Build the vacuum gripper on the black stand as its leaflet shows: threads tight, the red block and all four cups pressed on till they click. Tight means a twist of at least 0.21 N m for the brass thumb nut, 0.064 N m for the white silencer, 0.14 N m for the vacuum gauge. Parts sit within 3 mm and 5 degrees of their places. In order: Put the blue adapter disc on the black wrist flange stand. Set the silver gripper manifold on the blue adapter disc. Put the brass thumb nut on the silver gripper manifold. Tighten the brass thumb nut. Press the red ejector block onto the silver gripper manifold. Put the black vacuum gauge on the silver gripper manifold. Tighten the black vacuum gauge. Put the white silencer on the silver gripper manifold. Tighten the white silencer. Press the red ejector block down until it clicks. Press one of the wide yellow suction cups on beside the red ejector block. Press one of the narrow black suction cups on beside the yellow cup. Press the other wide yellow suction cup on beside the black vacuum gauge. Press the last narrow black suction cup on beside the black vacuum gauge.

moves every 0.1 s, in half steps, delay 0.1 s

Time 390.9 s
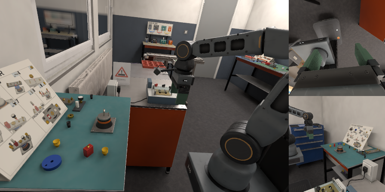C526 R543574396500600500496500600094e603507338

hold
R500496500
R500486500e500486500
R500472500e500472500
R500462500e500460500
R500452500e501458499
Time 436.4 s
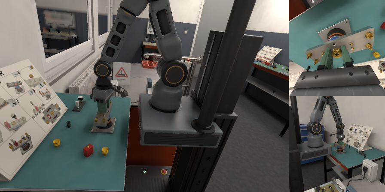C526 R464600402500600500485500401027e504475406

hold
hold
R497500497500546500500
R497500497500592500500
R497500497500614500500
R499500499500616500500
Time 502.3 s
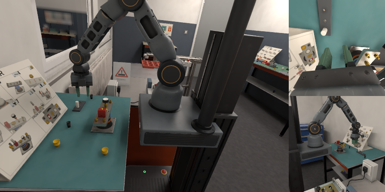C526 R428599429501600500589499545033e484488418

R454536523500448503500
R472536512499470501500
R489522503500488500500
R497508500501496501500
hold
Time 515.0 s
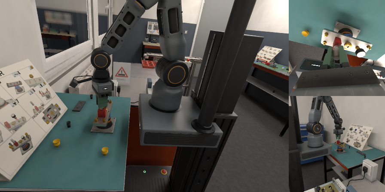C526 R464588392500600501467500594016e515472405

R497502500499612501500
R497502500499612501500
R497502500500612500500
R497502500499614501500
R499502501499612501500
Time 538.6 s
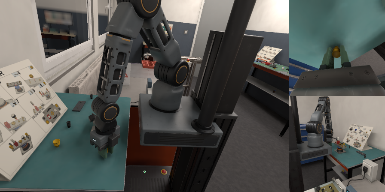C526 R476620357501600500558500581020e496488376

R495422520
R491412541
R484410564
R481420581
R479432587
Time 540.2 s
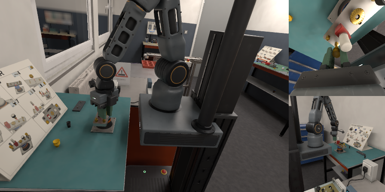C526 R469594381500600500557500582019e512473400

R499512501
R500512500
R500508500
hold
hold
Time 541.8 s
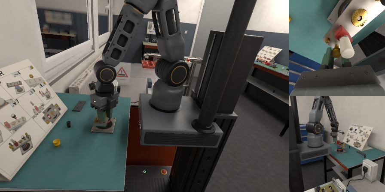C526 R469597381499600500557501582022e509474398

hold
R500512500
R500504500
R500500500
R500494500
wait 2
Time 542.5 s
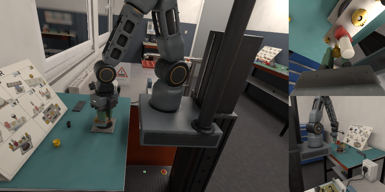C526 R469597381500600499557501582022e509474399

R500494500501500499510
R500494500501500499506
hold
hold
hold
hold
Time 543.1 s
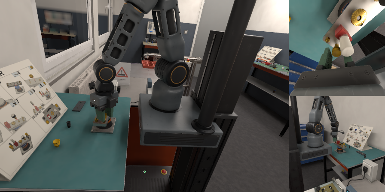C526 R469596381500600500557500582028e510474399

hold
hold
hold
R501472501
R499440501
R494408503500498500500
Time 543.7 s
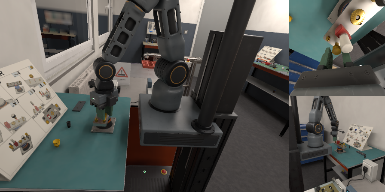C526 R469592381500600500557500582028e512473400

R483400506500492500500
R444438516500474500500
R403494527500454500503
R379532532501444499500
R376540532500442500500
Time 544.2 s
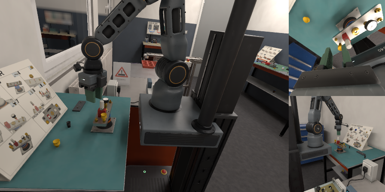C526 R455579385500600499537500593028e518471404

R381540533500442500500
R384542533501444501504
R399556529501452501500
R423572521501464501500
R456588511500478503500
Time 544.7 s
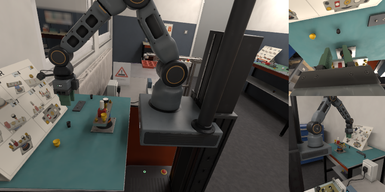C526 R425593393501600500488500599032e486486402

R483596503
R497584500
R500564500
R500534500500500500500
hold
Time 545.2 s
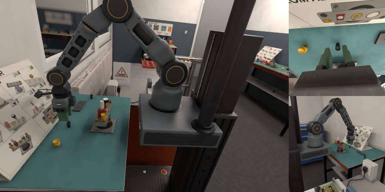C526 R423612393500600500484500599032e476495401

hold
hold
R501518501500500500497
R500534503
R499542501
R499536501
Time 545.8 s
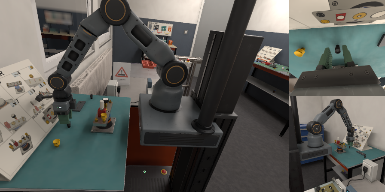C526 R423616394500600500484500599032e473499401

R500522500500500500495
hold
hold
hold
hold
hold
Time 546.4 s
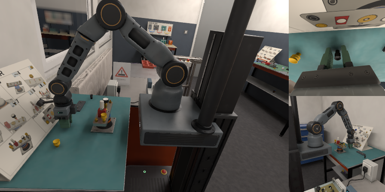C526 R423620394500600500484500599027e471501400

R500500500500500500497
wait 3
R500500500500500500497
hold
R500500500500500500497
hold
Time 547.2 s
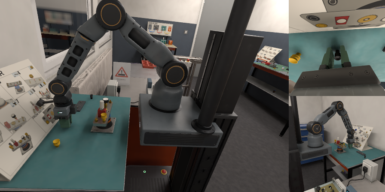C526 R423620394500600500484500599018e471501400

R500500500500500500497
hold
hold
R500500500500500500497
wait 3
R500500500500500500497
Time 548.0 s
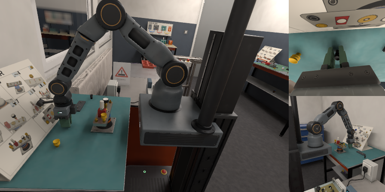C526 R423620394500600500484500599014e471501400

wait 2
R500474500
R501444501
R507412498
R520398494500498500500
R550406481500492500500
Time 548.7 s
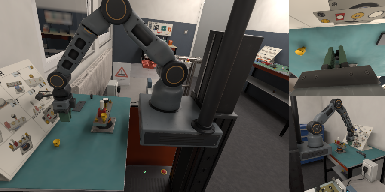C526 R423610394500600500484500599014e477494401

R581426469500486500500
R599448462500484500500
R608462459500482500500
R608472461501482499500
R597482465500484497500
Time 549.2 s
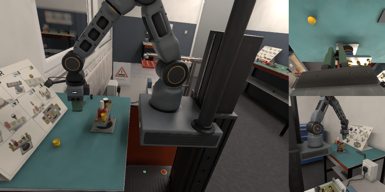C526 R446591385499600500471500596014e503476400

R566502477500488497500
R534520488499494499500
R510526495
R501522499
R500512500
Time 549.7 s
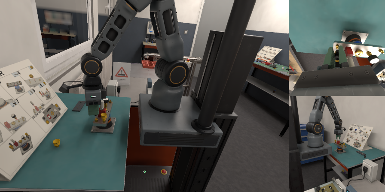C526 R458593381500600500465500594014e506475399

R500504500
hold
hold
R500502500
R500504500
R501508499
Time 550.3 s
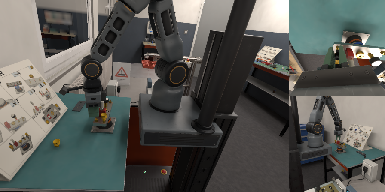C526 R458594381500600500465500594014e505475399

R501508499
R500510500
R500510500
R500508500
R500508500
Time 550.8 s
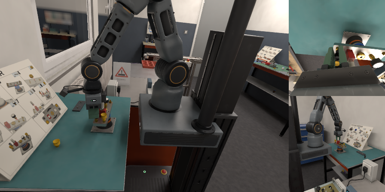C526 R458596381500600500465500594014e504476398

hold
hold
R501500501500500500490
R500502500
R500506500
R500510500
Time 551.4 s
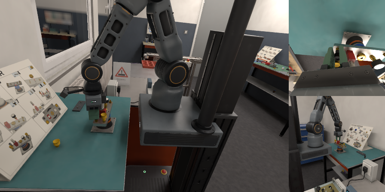C526 R458597381500600500465500594016e503476398

R500514500
R500516500
R500516500
R500518500
hold
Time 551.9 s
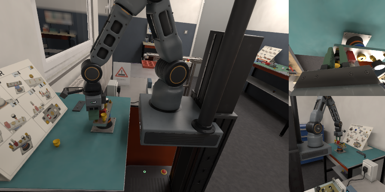C526 R458597381500600500465500594016e502477397

hold
R500512500
R500504500
R500500500
R500494500
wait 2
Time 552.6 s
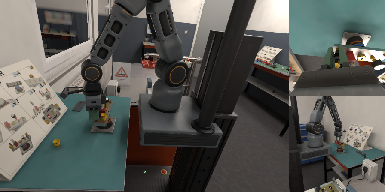C526 R458597381500600500465500594016e503477398

R500494500500500500510
R500494500500500500506
hold
hold
hold
hold
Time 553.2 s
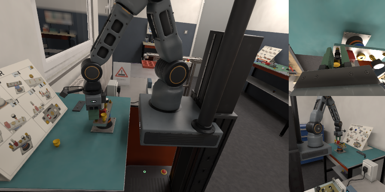C526 R458596381500600500465500594022e503476398

hold
hold
R499472499
R491452495500500500505
R458476477
R422518457501500499510
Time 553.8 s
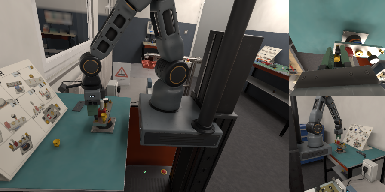C526 R456590380500600500465500594022e507475399

R402550446
R404560445500500500510
R406562448
R414562452
R437558465
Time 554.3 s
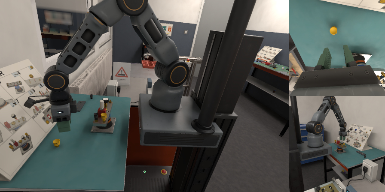C526 R430605365501600500465500594037e483492387

R467548483
R487528493
hold
hold
hold
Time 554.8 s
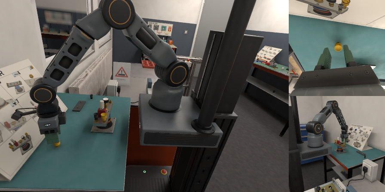C526 R426612363501600500465500594037e478498385

hold
R497518503
R496534504500500500495
R497542503
R499536501
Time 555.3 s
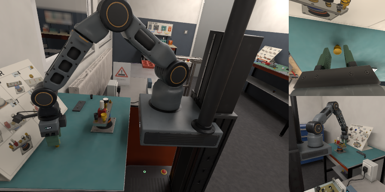C526 R425617363501600500465500594037e475502384

R500522500
hold
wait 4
R500500500500500500497
hold
hold
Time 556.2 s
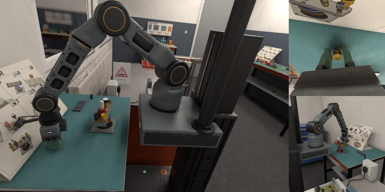C526 R425620363500600500465500594032e474504384

R500500500500500500497
hold
R500500500500500500497
hold
R500500500500500500497
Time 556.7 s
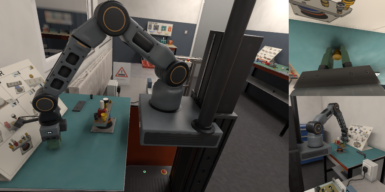C526 R425620363500600500465500594023e474504384

hold
hold
R500500500500500500497
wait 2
R500472500
R502442504500500500497
R509412517499506501500
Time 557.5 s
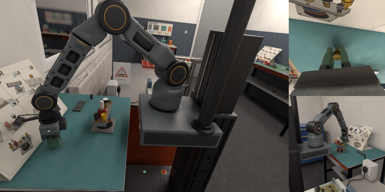C526 R425615363500600500465500594020e477500385

R519404535500514500500
R536416564500528500500
R549440590500538500500
R557460606500544500500
R559468610501546499500
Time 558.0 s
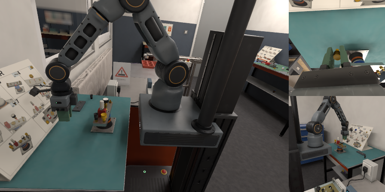C526 R433597378499600499486501599019e488486394

R561472613501548499500
R561472613500548497500
R561472613500548497500
R560472611501546499500
R557482606503544500500
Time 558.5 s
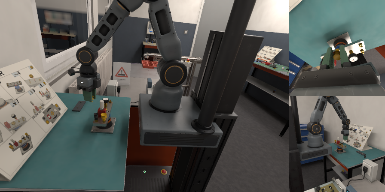C526 R450588410500600499532501595019e507474410

R551496595501540499500
R533518561501526499500
R514534526
R502536504
R499526501
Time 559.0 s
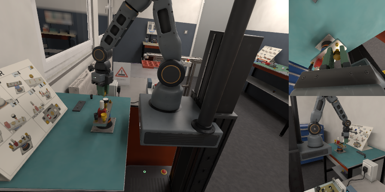C526 R457592423500600500549500587020e507474414

hold
R500504500
R500500500500500500508
hold
hold
hold
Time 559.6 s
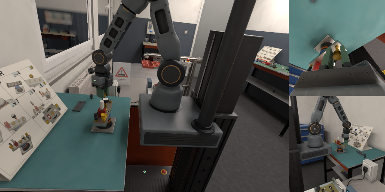C526 R457594423500600500549500587023e506474414

hold
R500500500500500500508
hold
hold
R501502499
R500504497
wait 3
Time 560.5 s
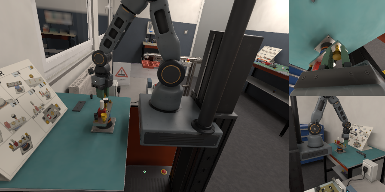C526 R457594423500600500549500587023e505475414

R500504500
R500508500
R501510499
R501510499
R500508500
hold
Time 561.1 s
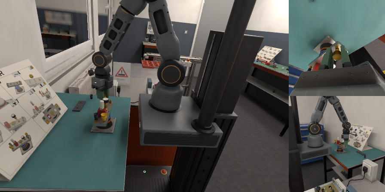C526 R458597423500600500549500587023e503475415

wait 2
R500502500500500500490
R500504500
R500508500
R500512500
R500516500
R500518500
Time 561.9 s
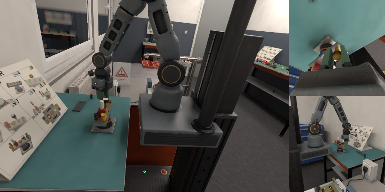C526 R458597423500600500549500587022e503476415

R500518500
R500520500
hold
hold
R499514499
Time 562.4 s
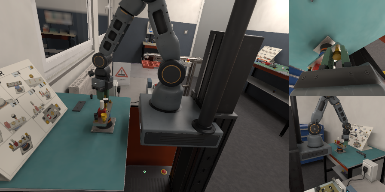C526 R458597423500600500549500587022e502476415

R499506499
R499502499
R499496499
hold
hold
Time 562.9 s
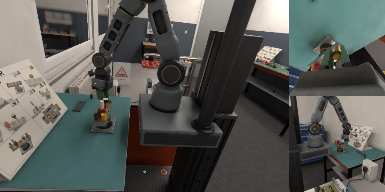C526 R458597423500600500549500587022e503476415

R500496497500500500510
R500496497500500500506
hold
hold
hold
R499500501
